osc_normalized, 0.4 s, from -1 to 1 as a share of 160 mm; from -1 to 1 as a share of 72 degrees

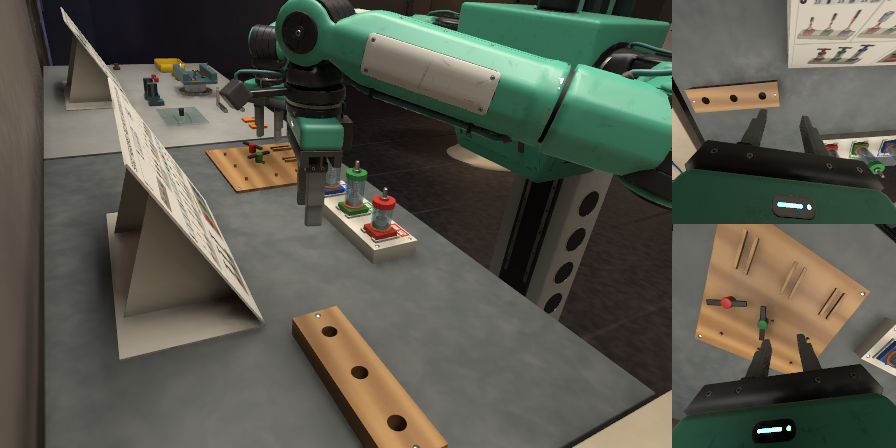R 481 -388 87, 0 0 -100, -61 79 0, 38. L 646 177 185, 0 0 -100, -26 -96 0, 49. Base. Camera 888 658 453, -45 -76 -48, -88 47 7

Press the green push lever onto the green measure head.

[0.053, -0.209, -0.132, 0.001, 0.003, -0.025, 0.31, 0.000, 0.000, 0.000, 0.000, 0.000, 0.000, 0.11, 0.000, 0.000, 0.000]
